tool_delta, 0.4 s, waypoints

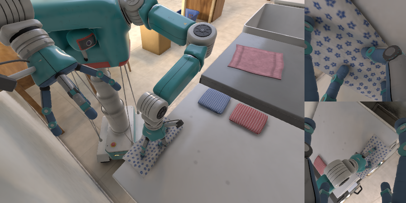R -148 244 202, 48 80 -36, -47 58 67, 126, tips 0 -73 123, 73 0 123, 0 73 124, -73 0 123. L -22 560 278, -1 100 0, 77 1 -64, 30, tips 0 20 122, 74 0 123, 0 -23 122, -73 0 123. Camera 572, -5 76 65, 100 6 0

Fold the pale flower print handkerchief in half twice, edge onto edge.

R500499501500500500500t500500500i500500500m500500500r500500500 L502528505500500500503t500503501i499500500m500500501r500500500
